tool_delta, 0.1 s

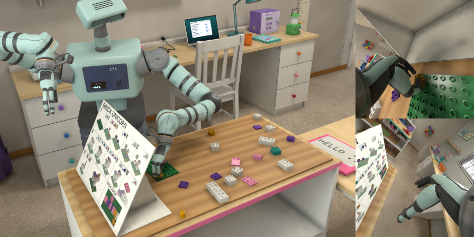R -425 465 1054, 0 100 -3, 15 -3 -99, 81, tips 13 -10 103, 18 89 104, 3 89 105. L -102 770 1077, -4 100 -4, 22 5 97, 6, tips 15 -26 91, 15 -53 92, 6 -37 62. Base. Camera 797, -2 45 89, 100 4 0

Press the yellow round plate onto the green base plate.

R500500500t500500500 L500499491499499500505t499505500i499494500m500500500 B500500500
